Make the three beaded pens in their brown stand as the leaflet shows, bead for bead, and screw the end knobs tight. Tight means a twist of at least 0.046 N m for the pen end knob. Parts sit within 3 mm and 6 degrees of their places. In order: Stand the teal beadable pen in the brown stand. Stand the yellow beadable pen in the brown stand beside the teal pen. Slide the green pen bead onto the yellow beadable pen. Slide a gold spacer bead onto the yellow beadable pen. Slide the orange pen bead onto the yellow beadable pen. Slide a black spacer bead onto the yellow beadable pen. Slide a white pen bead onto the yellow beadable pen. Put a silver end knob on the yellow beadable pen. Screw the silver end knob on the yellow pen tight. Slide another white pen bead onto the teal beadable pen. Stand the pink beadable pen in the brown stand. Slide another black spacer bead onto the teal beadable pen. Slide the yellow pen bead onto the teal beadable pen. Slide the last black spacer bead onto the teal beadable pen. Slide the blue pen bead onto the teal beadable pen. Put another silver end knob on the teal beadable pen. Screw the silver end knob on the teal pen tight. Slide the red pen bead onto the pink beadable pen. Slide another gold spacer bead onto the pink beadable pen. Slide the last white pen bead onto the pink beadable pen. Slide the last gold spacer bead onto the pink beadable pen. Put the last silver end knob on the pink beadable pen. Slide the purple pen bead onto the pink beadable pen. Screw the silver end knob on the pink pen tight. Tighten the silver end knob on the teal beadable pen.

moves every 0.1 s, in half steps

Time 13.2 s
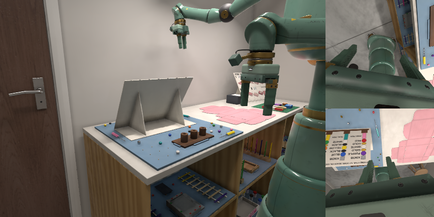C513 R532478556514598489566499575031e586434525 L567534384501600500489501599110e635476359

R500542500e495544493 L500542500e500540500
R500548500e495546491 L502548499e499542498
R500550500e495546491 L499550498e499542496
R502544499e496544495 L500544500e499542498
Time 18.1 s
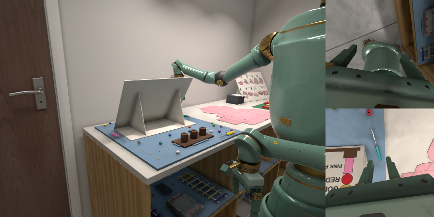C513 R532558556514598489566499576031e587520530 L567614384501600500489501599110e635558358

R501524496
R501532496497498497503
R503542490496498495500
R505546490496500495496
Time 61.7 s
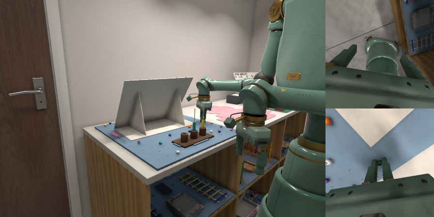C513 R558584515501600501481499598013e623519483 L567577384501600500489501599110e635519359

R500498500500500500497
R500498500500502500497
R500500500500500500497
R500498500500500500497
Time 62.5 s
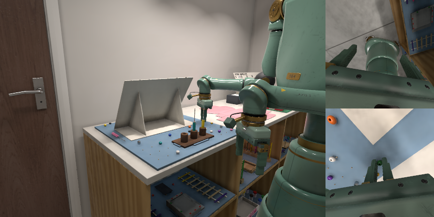C513 R559581513500600501482499598013e624519483 L567577384501600500489501599110e635519359

R514458474500504500497
R516448462498506501497
R517440452498510501497
R513438440499510498497
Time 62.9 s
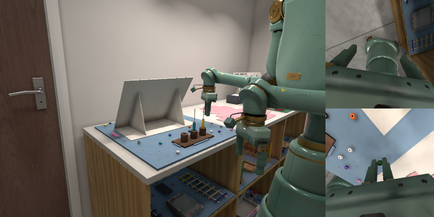C513 R562569505500600501487499599013e630520481 L567577384501600500489501599110e635519359

R508440433499510498497
R498440429499512498497
R487444426499514498497
R474448426499514498497
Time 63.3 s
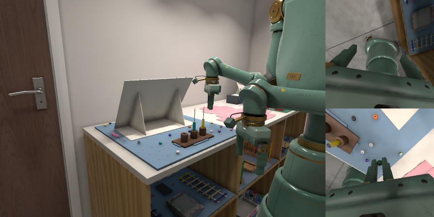C513 R561557489500600501496499600013e631520480 L567577384501600500489501599110e635519359

R466450427500512500497
R464452428498512501497
R465456430498512501497e443488537
R467464437499510498497e439482556
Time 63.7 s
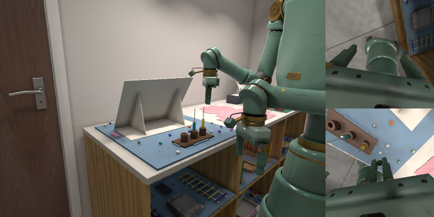C513 R554547474500600501505499600013e621519484 L567577383501600500489500599110e635519359

R473476448499506498497e445482543
R476486456e455486518
R478492461498502501500e468490499
R483498470
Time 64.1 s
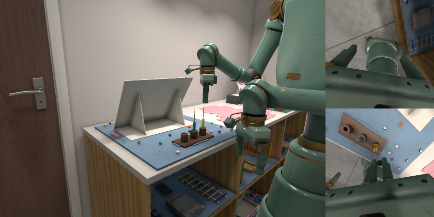C513 R549544465500600501508499600013e611515489 L567577384501600500489501599110e635519359

R488502479
R491502486
R495500491
hold
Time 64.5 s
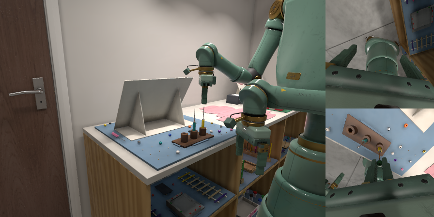C513 R547545462500600501508499600013e609515486 L567577384501600500489501599110e635519359

R500500500
hold
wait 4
R502502499
R502506499
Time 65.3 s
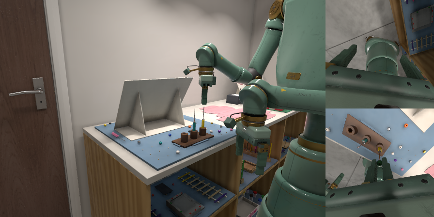C513 R547545462500600501508499600013e609515485 L567577384501600500489501599110e635519359

R502506499500500500497
R500504500500500500497
R500506500500500500497
R500506500500500500497
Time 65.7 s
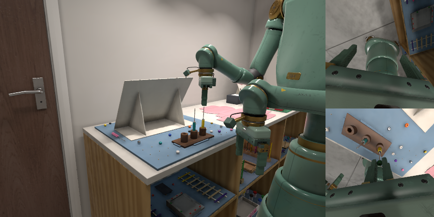C513 R547547462501600500508500600013e610516484 L567577384501600500489501599110e635519359

R502504499500500500497
R502504499500500500497
R500506500500500500497
R500506500500500500497
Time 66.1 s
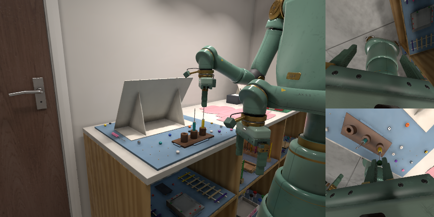C513 R547548462501600500508500600013e611516482 L567577384501600500489501599110e635519359

R501506502500500500497
R503506501501500502497
R502508499501500502497
R502510499500500500497
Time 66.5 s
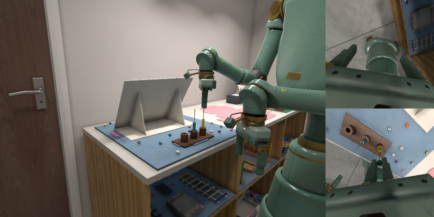C513 R548550462500600500508500600013e613517480 L567577384501600500489501599110e635519359

R500512500500500500497
R500510500500500500497
R499510498500500500497
R499510498500500500497
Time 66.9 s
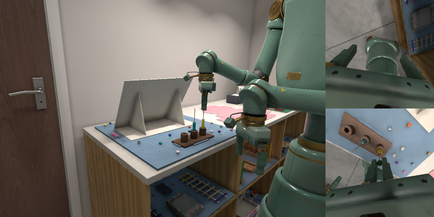C513 R547552462500600500508500600013e614517478 L567577384501600500489501599110e635519359

R500510500500500500497
R500510500500500500497
R500510500500500500497
R502512499500500500497
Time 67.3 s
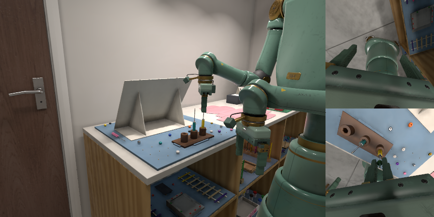C513 R547554462501600500508500600013e615517476 L567577384501600500489501599110e635519359

R503512501501500502497
R503512501501500502497
R500512500500500500497
R500512500500500500497
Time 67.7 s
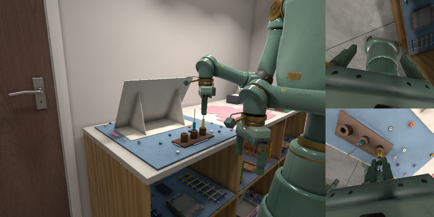C513 R548557462500600500508500600013e616518474 L567577384501600500489501599110e635519359

R498510501500500500497
R500510500500500500497
R500508500500500500497
R500508500500500500497
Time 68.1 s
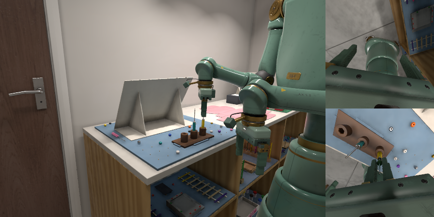C513 R547560462500600500508500600013e617518472 L567577384501600500489501599110e635519359

R500510500500500500497
R500512500500500500497
R500512500501500502497
R502510499501500502497
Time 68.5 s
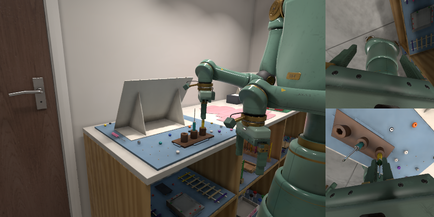C513 R547562462500600500508500600013e617518471 L567577384501600500489501599110e635519359

R502504499500500500497
R500500500500500500497
R501500502500500500497
R500500500500500500497
R500500500500500500513
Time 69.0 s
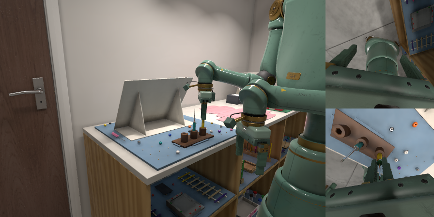C513 R547563462500600500508500600013e618518470 L567577384501600500489501599110e635519359

hold
hold
hold
R502498499
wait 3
R503498501
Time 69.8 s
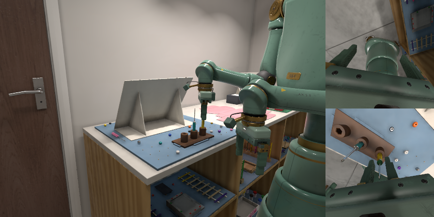C513 R547563462500600500508500600026e618518470 L567577384501600500489501599110e635519359

R506496500
R512496498e506504511
R516494498
R521494505
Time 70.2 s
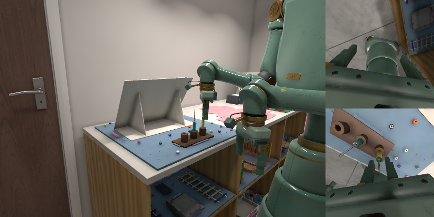C513 R550562462500600500508500600026e620519472 L567577383501600500489501599110e635519359

R526494514
R532496531
R534498549
R538502565
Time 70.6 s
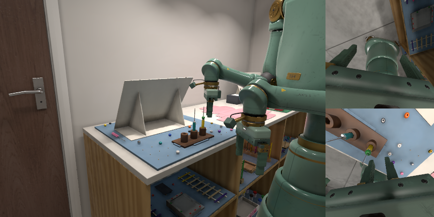C513 R556561468500600500508500600026e626520477 L567577383501600500489500599110e635519359

R539504575501498497500
R538506584
R537510587
R534520585
